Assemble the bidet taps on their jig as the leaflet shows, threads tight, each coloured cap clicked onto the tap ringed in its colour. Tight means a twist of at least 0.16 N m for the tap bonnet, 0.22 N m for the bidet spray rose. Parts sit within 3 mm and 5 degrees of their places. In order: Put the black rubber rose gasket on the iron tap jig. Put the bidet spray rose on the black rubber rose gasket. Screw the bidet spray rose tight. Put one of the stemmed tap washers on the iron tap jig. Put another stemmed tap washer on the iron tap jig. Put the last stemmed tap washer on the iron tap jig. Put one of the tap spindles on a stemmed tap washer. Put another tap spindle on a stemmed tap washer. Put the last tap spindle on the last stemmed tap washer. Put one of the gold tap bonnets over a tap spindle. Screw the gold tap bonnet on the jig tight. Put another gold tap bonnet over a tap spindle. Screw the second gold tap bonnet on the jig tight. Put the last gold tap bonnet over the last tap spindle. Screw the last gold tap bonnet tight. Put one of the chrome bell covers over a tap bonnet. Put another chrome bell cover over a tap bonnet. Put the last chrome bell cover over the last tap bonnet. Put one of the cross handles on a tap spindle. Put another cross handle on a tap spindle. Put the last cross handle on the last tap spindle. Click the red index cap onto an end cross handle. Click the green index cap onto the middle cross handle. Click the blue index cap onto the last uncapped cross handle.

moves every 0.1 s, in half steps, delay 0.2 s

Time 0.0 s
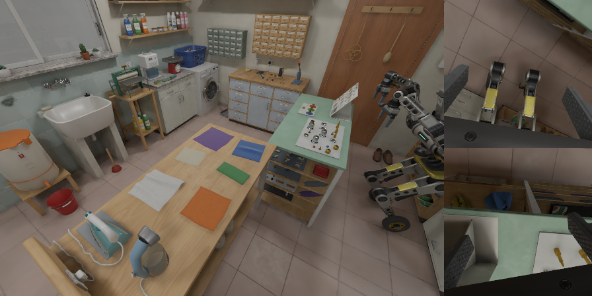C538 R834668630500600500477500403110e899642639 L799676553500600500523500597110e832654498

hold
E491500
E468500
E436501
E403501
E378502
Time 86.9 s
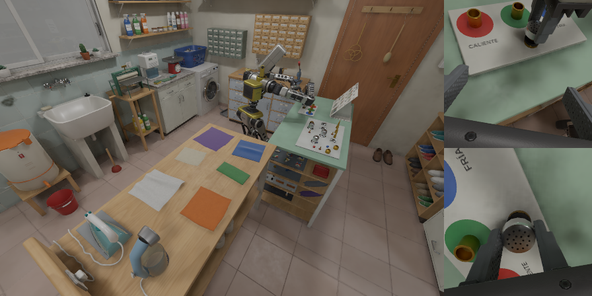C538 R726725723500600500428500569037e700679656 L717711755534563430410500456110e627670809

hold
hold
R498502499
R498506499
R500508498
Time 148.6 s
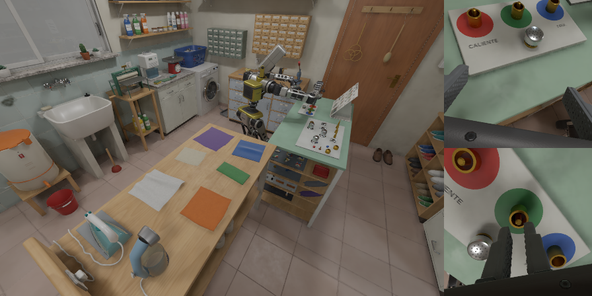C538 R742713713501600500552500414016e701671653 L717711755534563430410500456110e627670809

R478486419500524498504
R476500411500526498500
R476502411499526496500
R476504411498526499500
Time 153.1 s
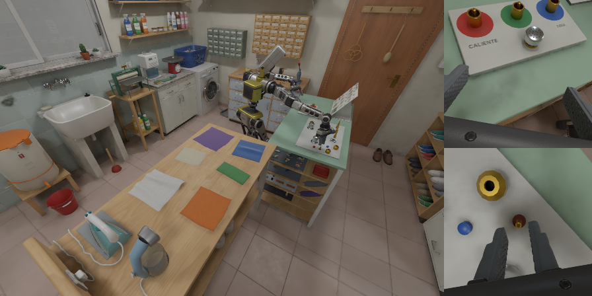C538 R698721544509598482411500454024e639658600 L717711755534563430410500456110e627670809

R501526498
R502522500
R502516500
R500508500
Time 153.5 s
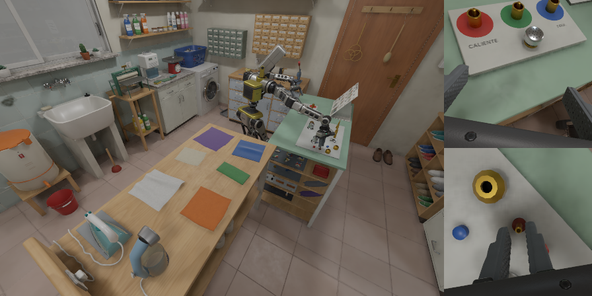C538 R698727543509598482411500454019e640660601 L717711755534563430410500456110e627670809

hold
R500500500500500500503
R500500500500502500496
R500500500500500500496
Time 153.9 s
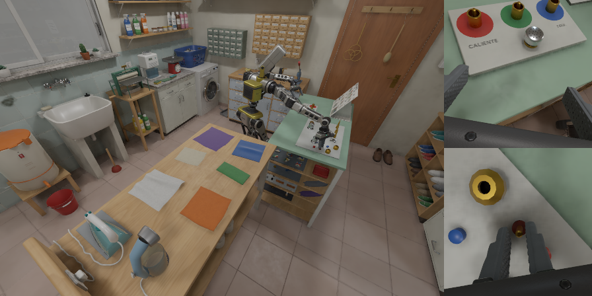C538 R698728543509598482411500454019e641661601 L717711755534563430410500456110e627670809

R500500500500500500496
R500500500500500500496
R500500500500500500496
R500500500500500500497
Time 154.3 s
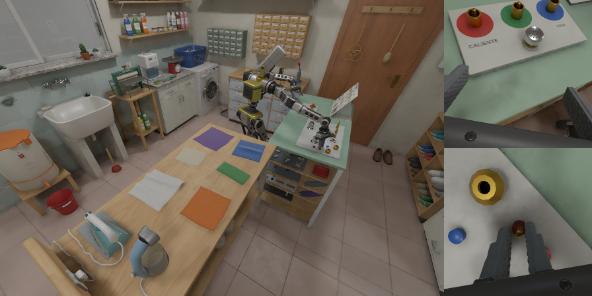C538 R698728543509598482411500454016e641661601 L717711755534563430410500456110e627670809

R500500500500500500497
hold
R500500500500500500497
hold
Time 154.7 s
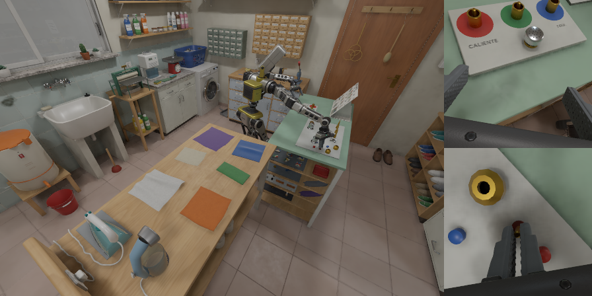C538 R698728543509598482411500454008e641661601 L717711755534563430410500456110e627670809

hold
hold
R500488500
R500472500
R500450500
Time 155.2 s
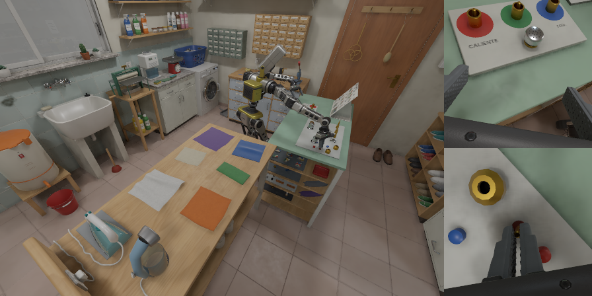C538 R698728543509598482411500454007e641661601 L717711755534563430410500456110e627670809

R500434502
R503424514500498500500e485472500
R507424529500494500500
R514450554500484500500
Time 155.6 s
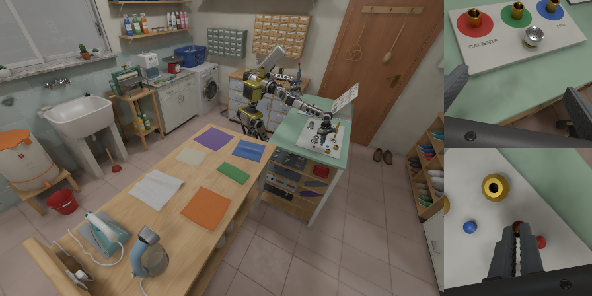C538 R699714545509598482411500454007e638655601 L717711755534563430410500456110e628670809

R518480580500476500500
R521496594500474500500
R520498596502474500500
R520500596502474500500e480498501
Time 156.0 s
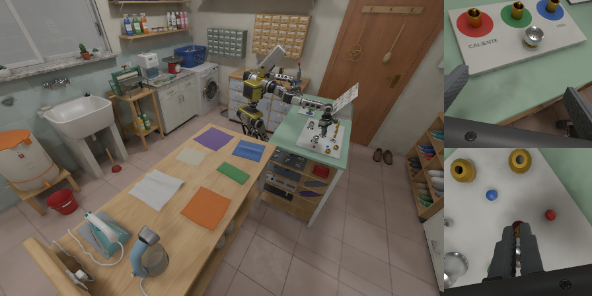C538 R702707560512598483419500441007e631649601 L717711755534563430410500456110e628670809

R521502594502474500500e488502501
R521502592500474500500e494500500
R519500592500474502500
R517500593502474500500
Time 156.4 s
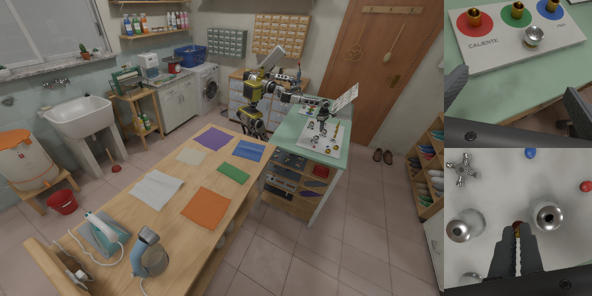C538 R707707581515598486433499426007e628649601 L717711755534563430410500456110e627670809

R517502595502474500500
R519500594502474500500
R521500594500474502500e525506500
R521500594500474502500
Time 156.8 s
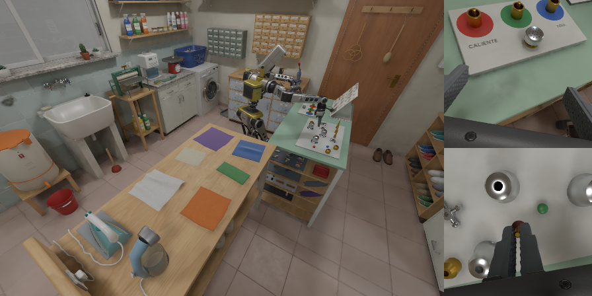C538 R711707601518598489449500414007e629647601 L717711755534563430410500456110e628670809

R521498594502474500500
R519498594502474500500
R520502596500474500500
R522502596500474500500
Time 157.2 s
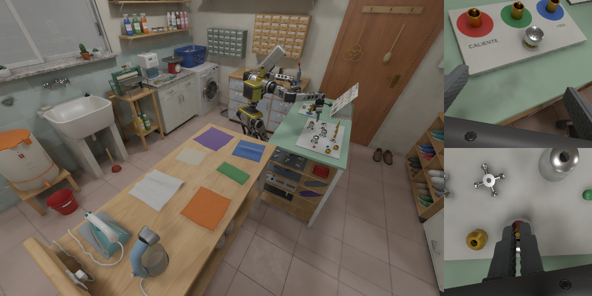C538 R715706622519598493467500406007e637648601 L717711755534563430410500456110e628670809

R521500594500474500500
R521498594500474500500
R522500596502474500500
R522500596502474500500
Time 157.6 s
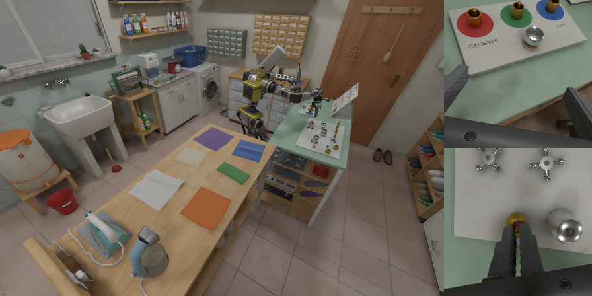C538 R720706643520598496486499401007e650651603 L717711755534563430410500456110e628670809

R522500596500474500500
R519500594500474500500
R517500593500474500500
R518500590500474500500
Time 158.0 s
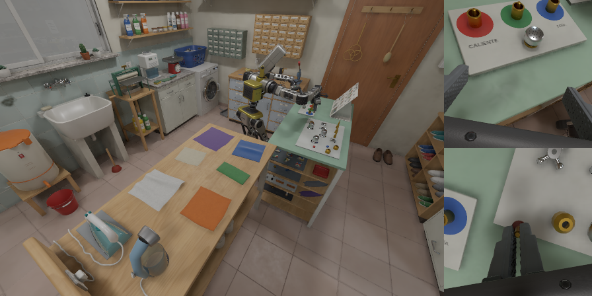C538 R725706664520598501506500400007e666656609 L717711755534563430410500456110e627670809

R520502588502474500500
R521504585502476500500e562524550
R518506580500478500500e556520552
R513518561500484500500
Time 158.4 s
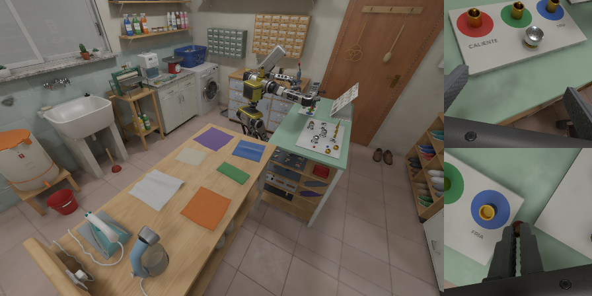C538 R729707683519598505525500403007e681663620 L717711755534563430410500456110e627670809

R507532537500490500500
R502540518
R500542506
R498536500
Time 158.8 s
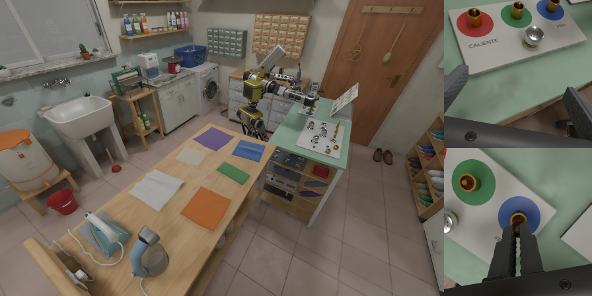C538 R731712693519598506533500406007e687666626 L717711755534563430410500456110e628670809

R500526500
R500514500
hold
hold
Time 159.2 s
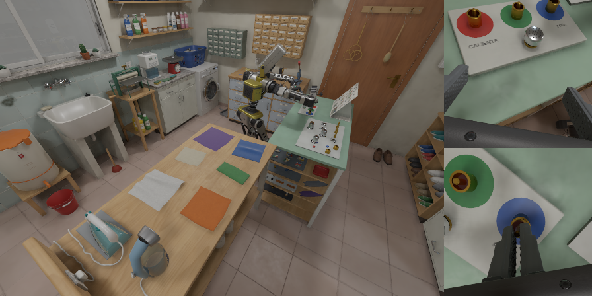C538 R731719693519598506533500406007e687668626 L717711755534563430410500456110e628670809

hold
R500502498
R498504499
R497504497
R497504497
hold
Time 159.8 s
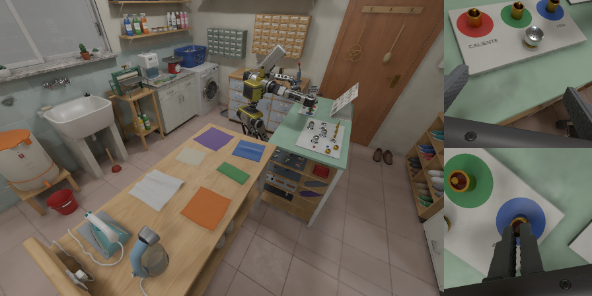C538 R730719693519598506533500406007e686668625 L717711755534563430410500456110e628670809

hold
hold
R502502500
R502504500
R502508500
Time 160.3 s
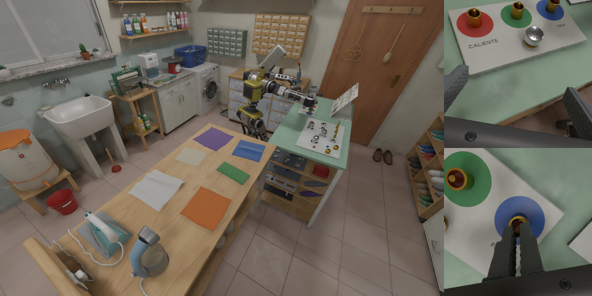C538 R730720692519598506533500406007e686668625 L717711755534563430410500456110e628670809

R502510501
R500512500
R500512500
R500512500
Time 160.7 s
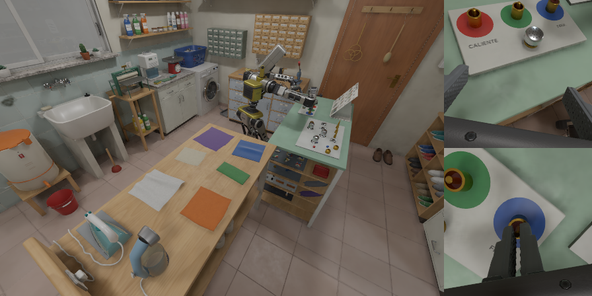C538 R730722693519598506533500406007e686668625 L717711755534563430410500456110e628670809

R500512500
R500508500
hold
hold
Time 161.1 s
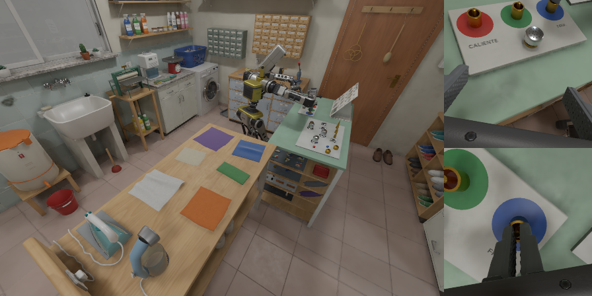C538 R731724693519598506533500406007e686668625 L717711755534563430410500456110e628670809

R500500500500500500509
hold
hold
hold
hold
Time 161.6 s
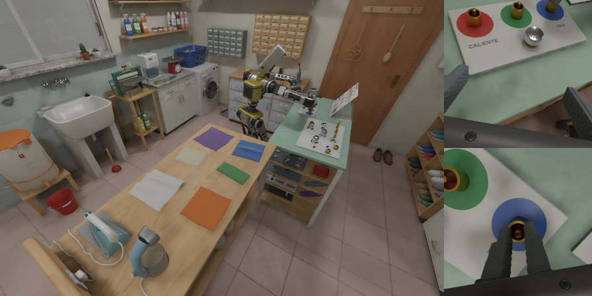C538 R731724693519598506533500406016e686668625 L717711755534563430410500456110e628670809

hold
R500490500
R500476500
R500456500
R501438498
R509428485500504500500
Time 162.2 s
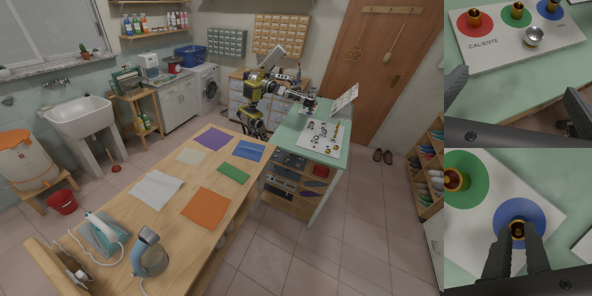C538 R730722693519598506533500406016e686668625 L717711755534563430410500456110e628670809

R517428469500508500503
R530448447500514500500
R540474430500520502500
R547488422500524502500
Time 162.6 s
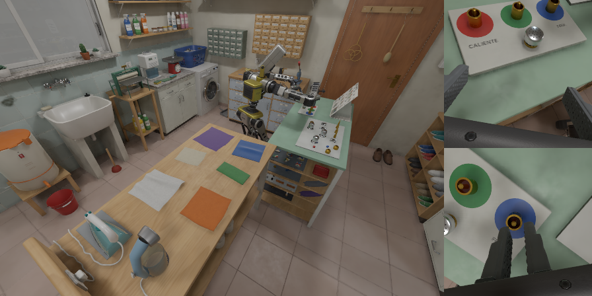C538 R733706688519598506529500404019e685665624 L717711755534563430410500456110e628670809

R548494420498524500504
R548496420498524500500
R548496418500524500500
R548496418500522500500
